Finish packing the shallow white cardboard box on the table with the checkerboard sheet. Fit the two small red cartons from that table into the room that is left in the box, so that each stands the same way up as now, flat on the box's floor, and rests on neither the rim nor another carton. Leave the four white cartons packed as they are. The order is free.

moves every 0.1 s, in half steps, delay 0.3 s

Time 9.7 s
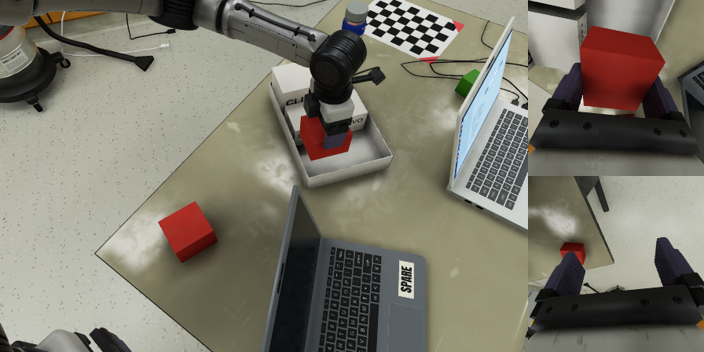C559 R451608250500600500433500426094e390593207 L528653370499600500527500404076e457602410

L497554498
L498552499
L498546499
L497538501
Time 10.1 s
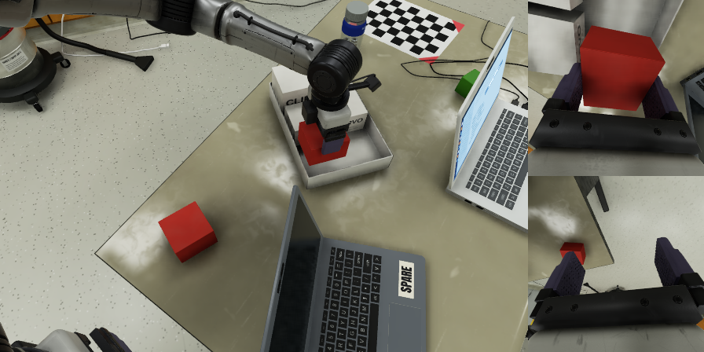C559 R451608250500600500433500426094e390593207 L527659370499600499528500404076e456604409

L499528502
L500516500
L502510501500500500514
L502504501500500500511
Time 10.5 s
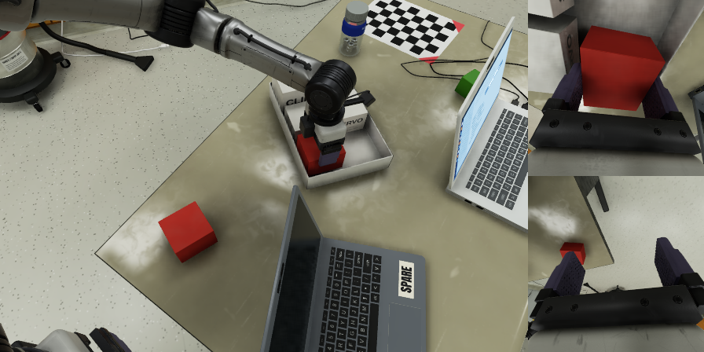C559 R451608250500600500433500426094e390593207 L526669369499600499528500404076e455609406

L500500500
hold
hold
hold
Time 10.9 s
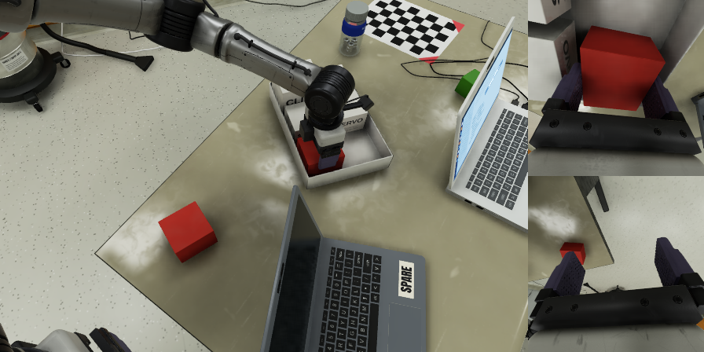C559 R451608250500600500433500426094e390593207 L527671370499600499528500404080e455610405

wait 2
L498472499
L495444497501498498504
L477428484501496498500
L452434468500494500500
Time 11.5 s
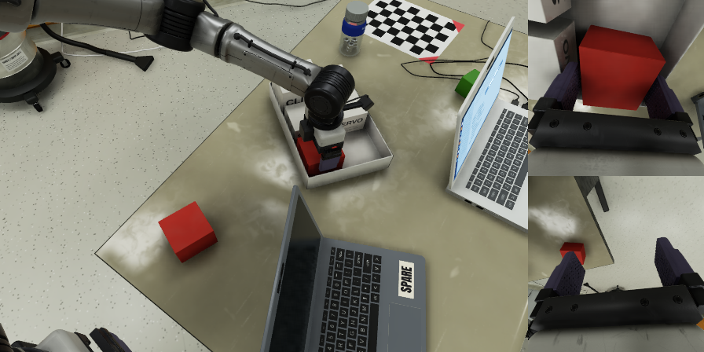C559 R451608250500600500433500426094e390593207 L526671370499600499528500404087e455609405

L425458450499492502500
L409484441501490503500
L402500438501488503500
L401502435500488500500
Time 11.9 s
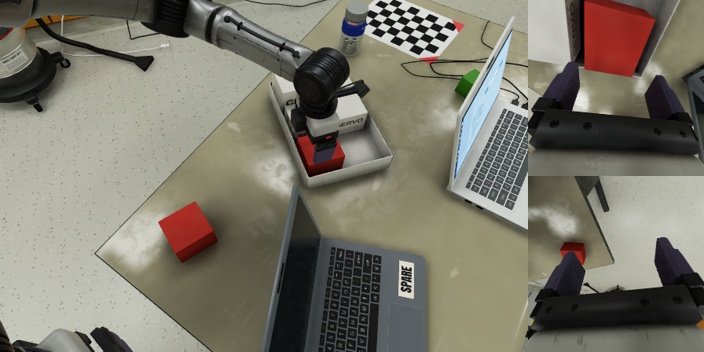C559 R451608251500600500433500426094e390593207 L520657365500600500531500405091e453606410

L401502435500488500500
L401502435499488502500
L403500436499488502500
L402498438499488502500
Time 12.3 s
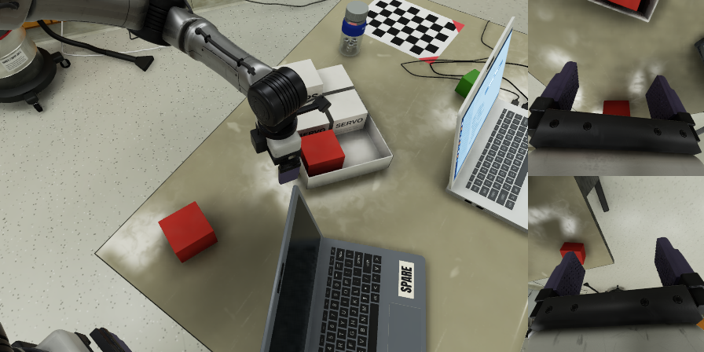C559 R451608250500600500433500426094e390593207 L500656352500600500538500408091e445611411

L402500438500488500500e478526483
L399504438500488500503e486520485
L400510437500488500500e480530475
L404518438499488502500
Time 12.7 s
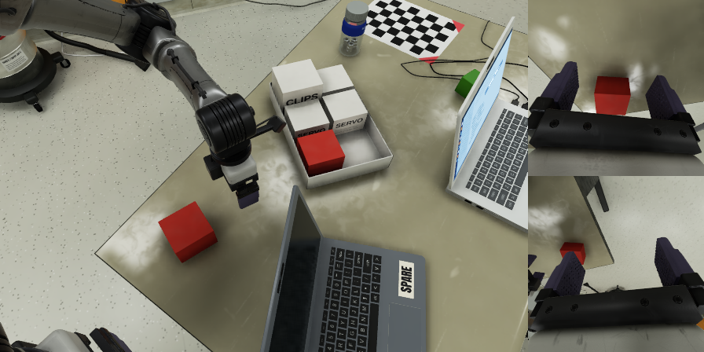C559 R451608250500600500433500426094e390593207 L480656339500600500546500411091e437618408

L425528450499492502500
L453532469499496502500
L480522486
hold
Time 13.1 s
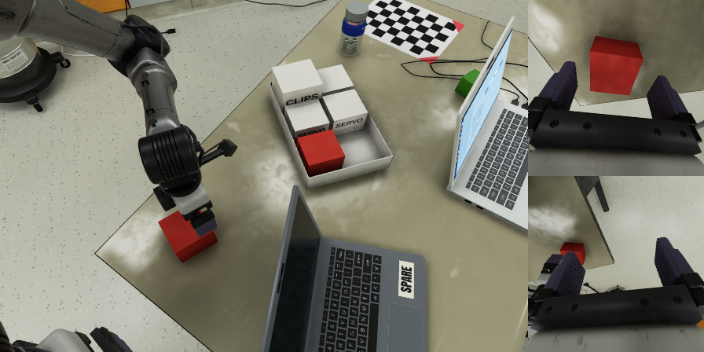C559 R451608250500600500433500426094e390593207 L460659326500600500554500416094e432625403

hold
L500500500
L500502500
L499516502500498500500
L499530502
L499536502
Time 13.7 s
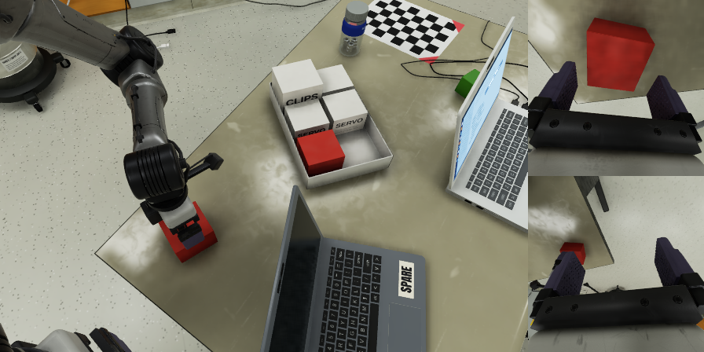C559 R451608250500600500433500426094e390593207 L456662323499600500554500416094e428628399

L500534500
L500532500
L499528502
L499518502
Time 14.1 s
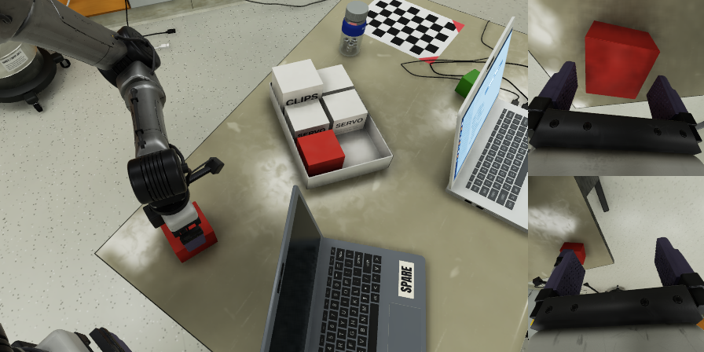C559 R451608250500600500433500426094e390593207 L456667324499600500555500417094e427629400

hold
hold
L500498500500500500474
hold
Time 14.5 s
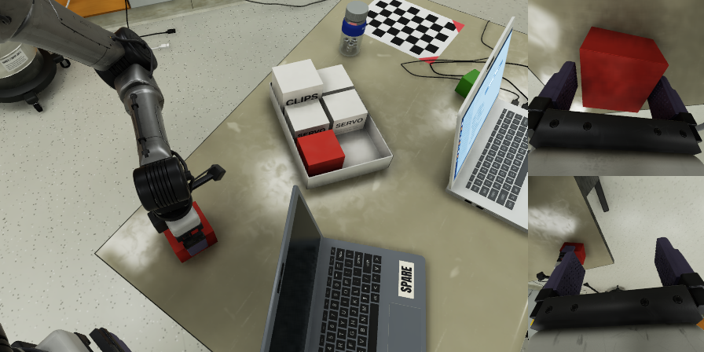C559 R451608250500600500433500426094e390593207 L456673324499600500555500417094e425629400

hold
hold
hold
hold
L500498500
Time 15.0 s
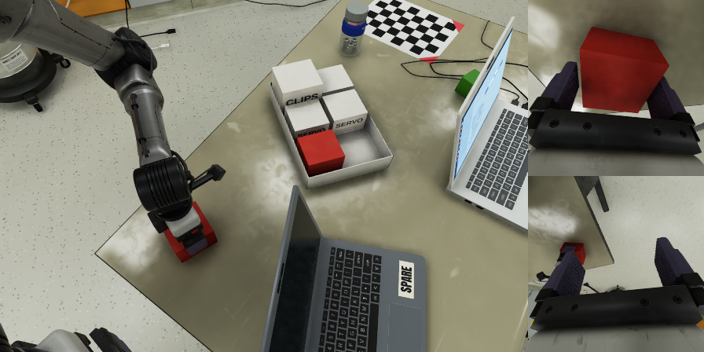C559 R451608250500600500433500426094e390593207 L456673324499600500555500417086e425629400

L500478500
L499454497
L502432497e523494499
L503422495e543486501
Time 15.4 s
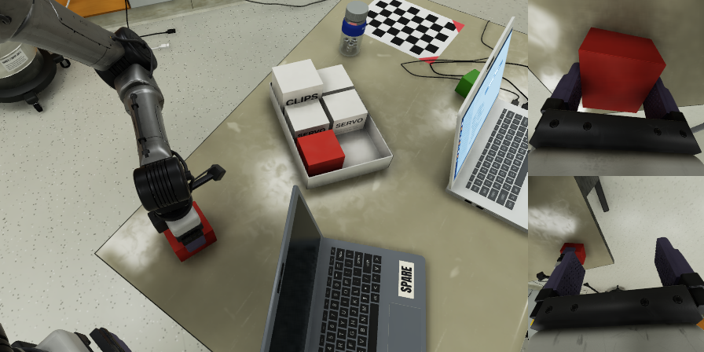C559 R451608250500600500433500426094e390593207 L456673324499600500555500417077e425629400

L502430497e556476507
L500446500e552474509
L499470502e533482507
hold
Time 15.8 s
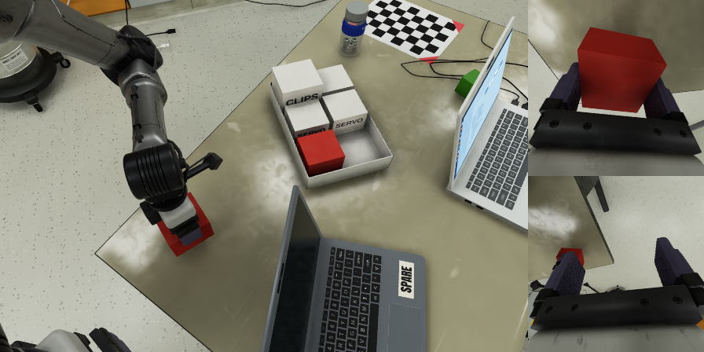C559 R451608250500600500433500426094e390593207 L456660323499600499555500417079e430628400

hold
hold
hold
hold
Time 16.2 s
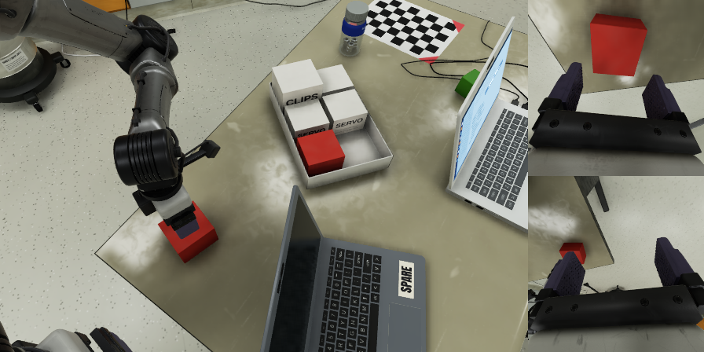C559 R451608250500600500433500426094e390593207 L456653323499600500555500417080e437624401

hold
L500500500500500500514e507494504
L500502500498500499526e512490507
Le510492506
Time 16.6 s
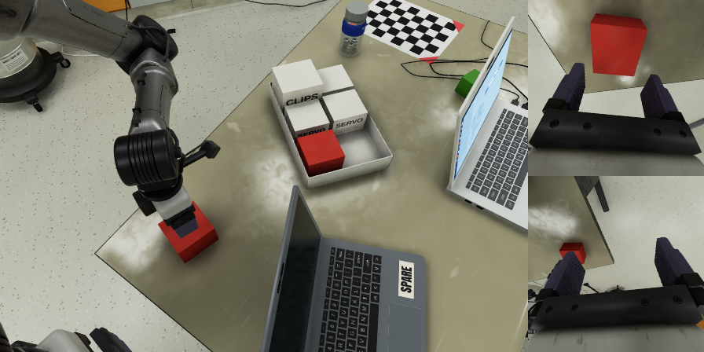C559 R451608250500600500433500426094e390593207 L456653323499600500555500417070e437624401

L500500500
hold
hold
hold
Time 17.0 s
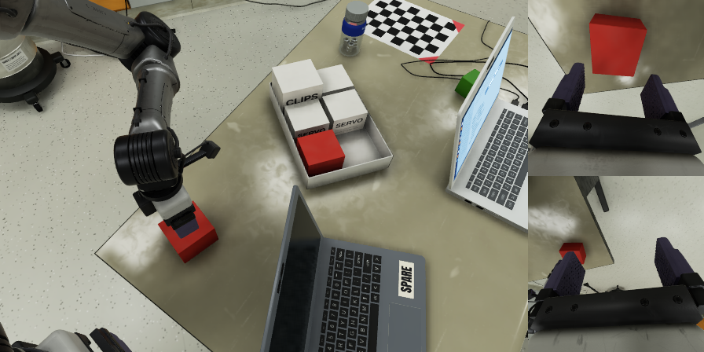C559 R451608250500600500433500426094e390594207 L456654323500600499555499417080e439623402

L500504500
L500520500500498500500
L500540500502494501500
L503556499500490500500
